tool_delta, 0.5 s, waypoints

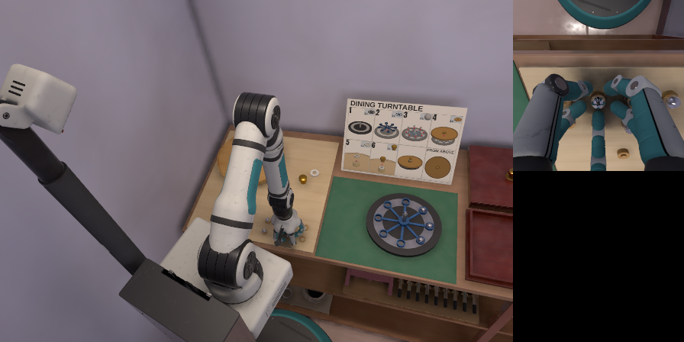R -101 1327 737, 0 100 0, -32 0 95, 34, tips 0 -25 146, 24 -8 146, 15 20 146, -15 20 146, -24 -8 147. Base. Camera 1352, -13 78 62, 99 17 0

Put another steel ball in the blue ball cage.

R501499504500500500487t500508500i492503500m495493500r505493500l509503500 B500500500
